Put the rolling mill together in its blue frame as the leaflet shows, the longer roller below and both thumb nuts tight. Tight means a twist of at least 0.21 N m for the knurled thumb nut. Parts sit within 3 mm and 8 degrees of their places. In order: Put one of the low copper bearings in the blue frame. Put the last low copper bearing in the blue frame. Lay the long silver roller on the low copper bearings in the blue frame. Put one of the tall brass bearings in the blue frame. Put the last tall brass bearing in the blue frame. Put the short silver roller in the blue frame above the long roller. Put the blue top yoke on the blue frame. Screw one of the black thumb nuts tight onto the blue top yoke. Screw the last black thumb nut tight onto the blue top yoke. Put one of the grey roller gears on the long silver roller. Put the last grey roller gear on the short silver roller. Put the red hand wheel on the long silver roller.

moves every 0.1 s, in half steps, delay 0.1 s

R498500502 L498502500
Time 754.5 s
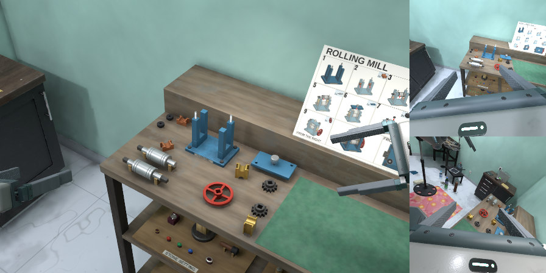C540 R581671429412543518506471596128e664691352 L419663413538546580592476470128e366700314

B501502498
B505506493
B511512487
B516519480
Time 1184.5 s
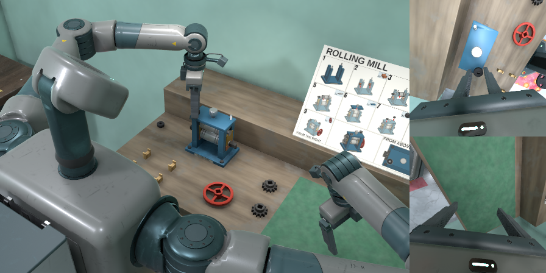C540 R601725419533594508582467547120e604658331 L499713535499600500503500400037e414644529

L498500498500356498500
L496498498500356500500
L498498498500356500500
L498498498500356500500
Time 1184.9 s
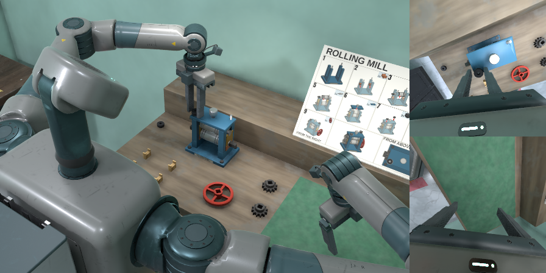C540 R601725419533594508582467547120e604658331 L499713535500600500568500427037e413643529

L498500498500356500500
L498502498500356500500e514492497
L498502500500356500500
L498500500500356500500
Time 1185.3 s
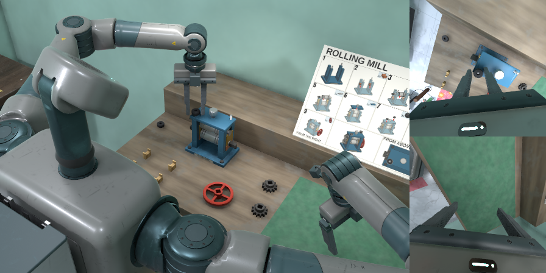C540 R601725419533594508582467547120e604658331 L500713535500600500599500511037e413642528

L498496500500356500500
L496498498500356500500
L496498498500380500500
L496500498500424500500
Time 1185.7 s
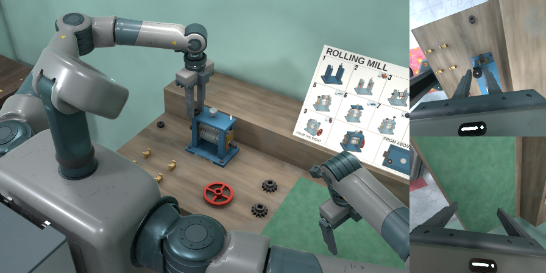C540 R601725419533594508582467547120e604658331 L500713535500600500559500580037e414639528

hold
hold
hold
hold
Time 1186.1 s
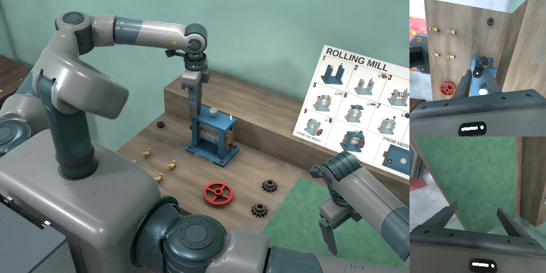C540 R601725419533594508582467547120e604658331 L500713535500600500530500595037e414639528

L498498498500500500463
hold
hold
hold
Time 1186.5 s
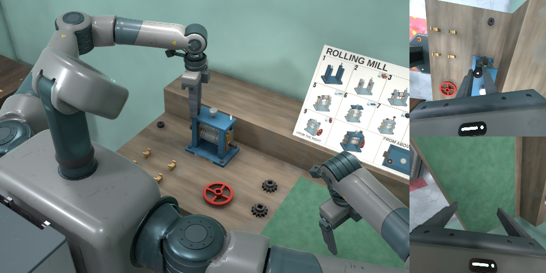C540 R601725419533594508582467547120e604658331 L499713535500600500530500595027e414639528

L498500502500506500500
L498500502500546500500
L500500500500590500500
L498500500500624500500e510512500
L498500500500638500500
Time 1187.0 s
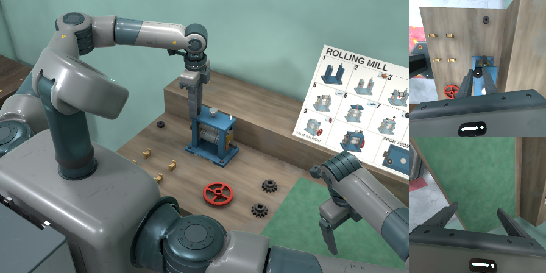C540 R601725419533594508582467547120e604658331 L499713535500600500549500587027e414639528

L498498500500644498500
L498498498500644500500
L498498498500644500500
L496498498500644500500
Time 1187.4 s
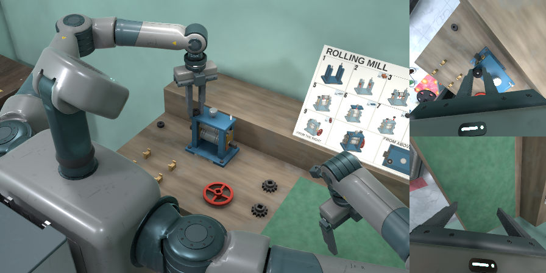C540 R601725419533594508582467547120e604658331 L500713535500600500597500526027e414641528

L496498498500644500500
L494498498500644500500
L494498498500644500500e510512500
L494498500500644500500
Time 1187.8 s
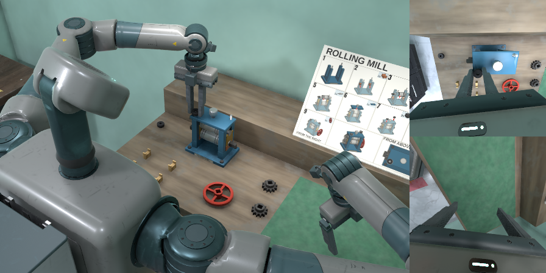C540 R601725419533594508582467547120e604658331 L500713535500600500585500447027e414643529

L492498500500644500500
L492498500500644500500
L492498502500644500500
L492498502500644500500
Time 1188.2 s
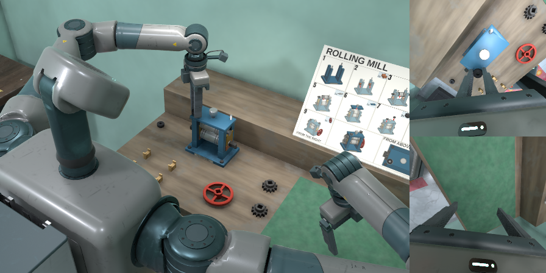C540 R602725419533594508582467547120e604658331 L500713535500600500528500404027e414645529

L492498502500644502500
L492498504500644502500e512508499
L492498504500644502500e512506499
L492498504500644502500e512506499
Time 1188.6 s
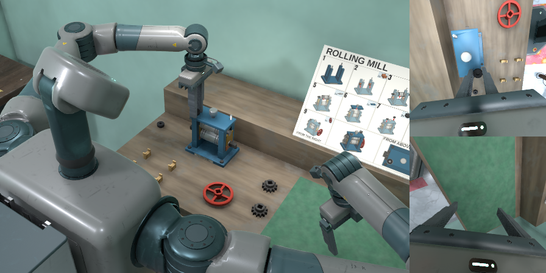C540 R601725419533594508582467547120e604658331 L500713534500600500440500420027e414647529

L492498506502642500500
L492498506502642500500
L492498506502642500500
L494498506502644500500
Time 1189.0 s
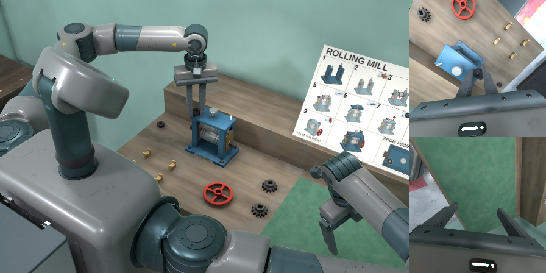C540 R601725419533594508582467547120e604658331 L500713534500600499401500490027e414647529

L494498506502644500500
L496498506502644500500
L496498506502644500500e510504498
L496498506502636498500
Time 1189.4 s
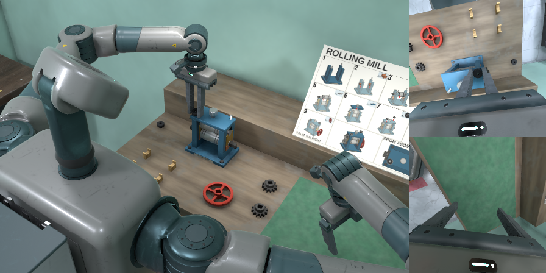C540 R601725419533594508582467547120e604658331 L500713534500600499425500566027e414649529

L496498506502598498500
hold
hold
hold
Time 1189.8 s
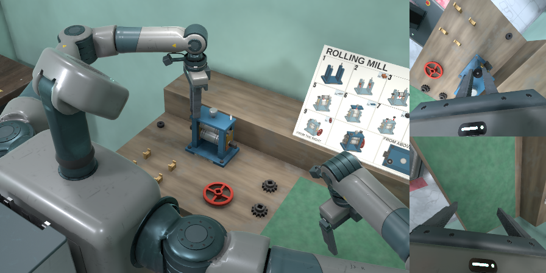C540 R601725419533594508582467547120e604658331 L499713534500600500475500597027e414649529

hold
L498498504500500500500
hold
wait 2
L498498504502498498515
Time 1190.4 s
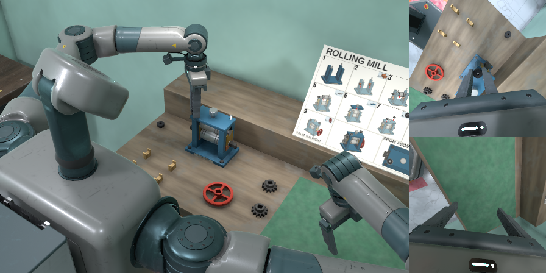C540 R601725419533594508582467547120e604658331 L499713535500600500480500598027e414649529

L498498504502498498510
hold
L496500498500500500500
L496500496500476500500
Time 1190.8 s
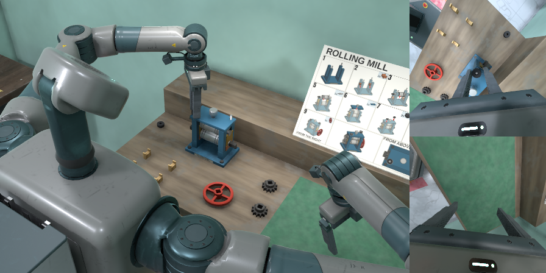C540 R601725419533594508582467547120e604658331 L499713535500600500479500598037e413649529

L498500498500432500500
L498500498500390500500
L498498498500366500500
L498498498500358500500e510498498
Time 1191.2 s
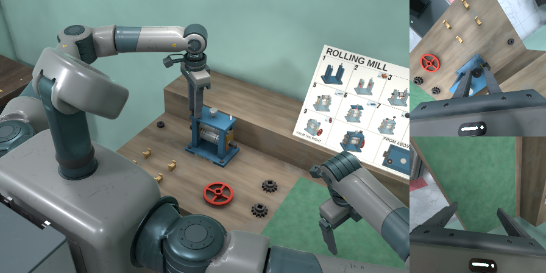C540 R601725419533594508582467547120e604658331 L499713535500600501451500587037e414649529

L498498498500356500500
L498500498500356500500
L498500498500356500500
L498500498500356498500e506498498
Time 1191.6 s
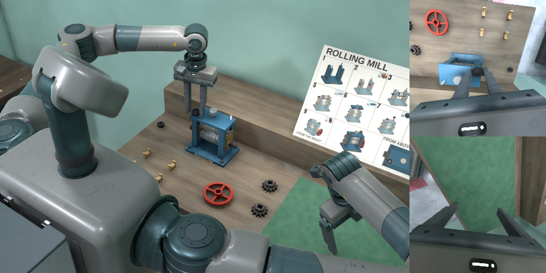C540 R601725419533594508582467547120e604657331 L500713535499600500403499524037e414648529

L498498498500356498500
L496498498500356498500
L496500498500356500500
L498500498500356500500e508496498
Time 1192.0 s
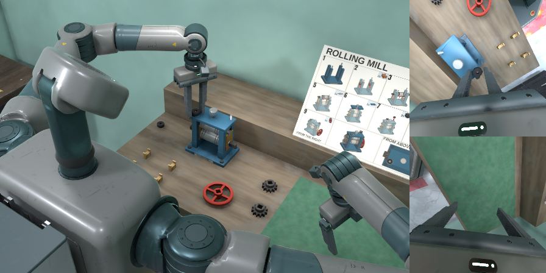C540 R601725419533594508582467547120e604658331 L500713535500600500416500445037e414647529

L498500498500356500500
L498500498500356500500
L496500498500356500500
L496500498500356500500e506496498
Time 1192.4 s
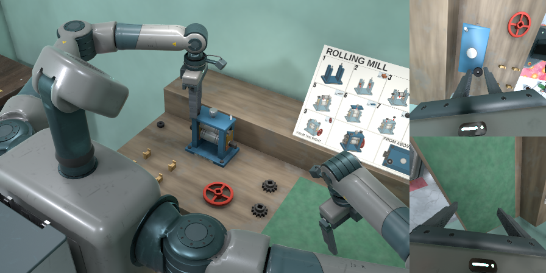C540 R601725419533594508582467547120e604657331 L500713535500600500483500401037e414645529

L496500500500356500500
L498498500500356500500
L498498498502356500500
L498500498502356500500
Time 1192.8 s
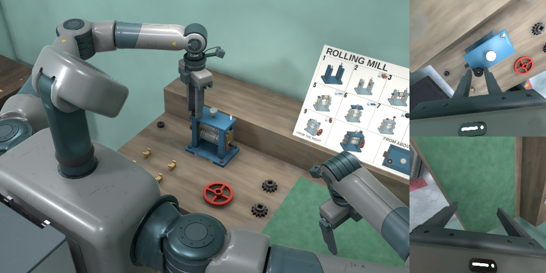C540 R601725419533594508582467547120e604657331 L499713535500600499561500421037e413644529

L498500498502356500500e512492497
L498500500500356500500
L498500500500356500500
L498500500500356500500
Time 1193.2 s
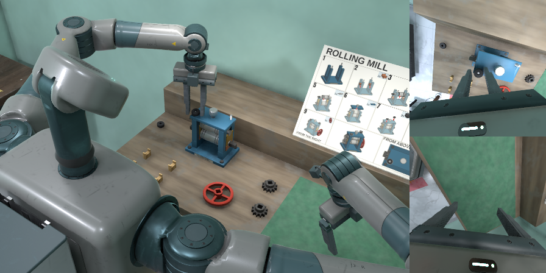C540 R601725419533594508582467547120e604658331 L499713535500600500600500491037e413642528

L498500500500356500500
L498498500500356500500e510490496
L496498498500354500500
L496498498500380500500
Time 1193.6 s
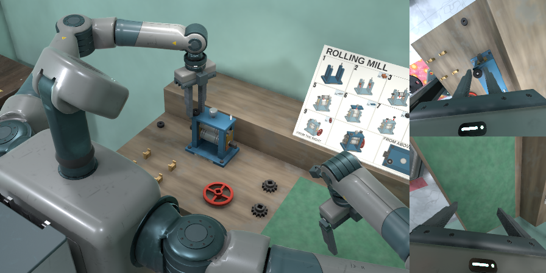C540 R601725419533594508582467547120e604658331 L500713535500600500574500567037e414640528

L498500498500424500500
L498500498
hold
hold
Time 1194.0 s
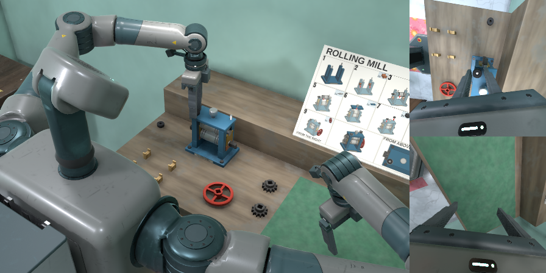C540 R601725419533594508582467547120e604658331 L500713535500600500531500595037e414638528

hold
L496500498500500500463
hold
hold
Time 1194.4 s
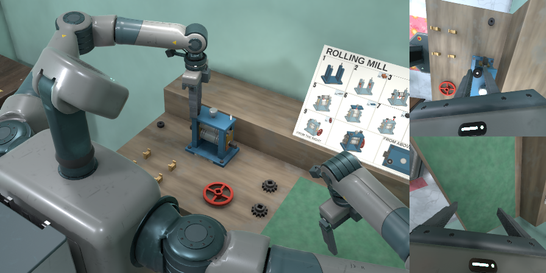C540 R601725419533594508582467547120e604658331 L500713535500600500529500596032e414638528

L498500502
L498500502502508500500
L498500502502546498500
L498500502502590498500
L498500502500624498500
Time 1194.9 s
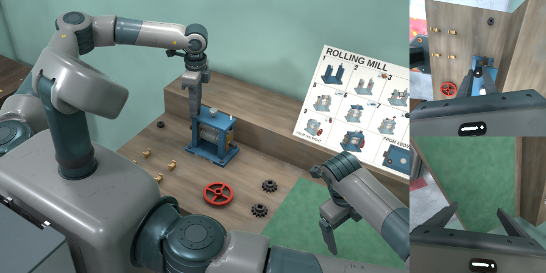C540 R601725419533594508582467547120e604658331 L499713535500600500535500594027e414639528

L498500500500638500500
L496500500500644498500e508518502
L496500500500644498500
L496500498500644498500
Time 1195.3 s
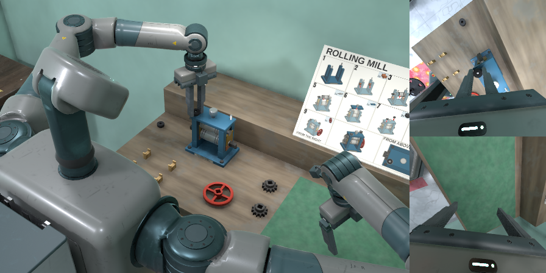C540 R601725419533594508582467547120e604658331 L500713535500600500589500546027e414641528

L496500498500644500500
L496500498500646500500
L494498498500646498500
L494498498500644498500e508512500
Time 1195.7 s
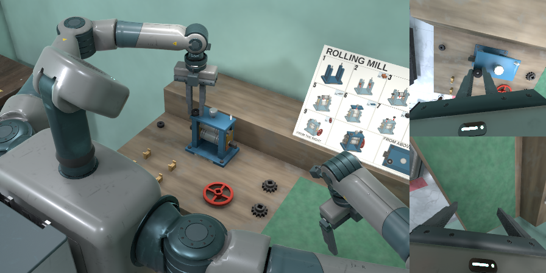C540 R601725419533594508582467547120e604658331 L500713535500600500597500476027e414643529

L494498498500644500500
L492500500500644500500
L492500500500644500500
L492500500500644500500
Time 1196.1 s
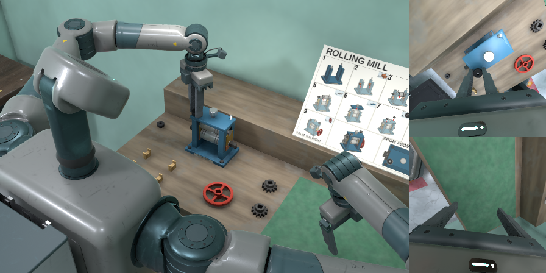C540 R602725419533594508582467547120e604658331 L500713535500600500539500408027e414644529

L492500502500644500500
L492500502500646500500
L492500502500644502500e512508499
L492500504500644502500
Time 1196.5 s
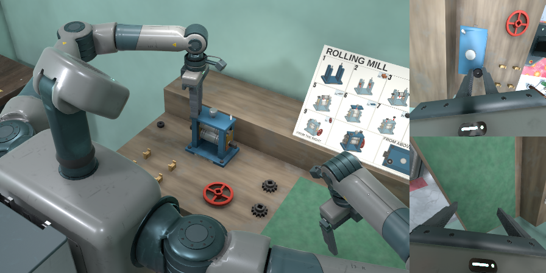C540 R601725419533594508582467547120e604658331 L500713535500600500458500409027e414646529

L492498504502644502500
L492498506502644500500
L494498506502644500500
L494498506502644500500
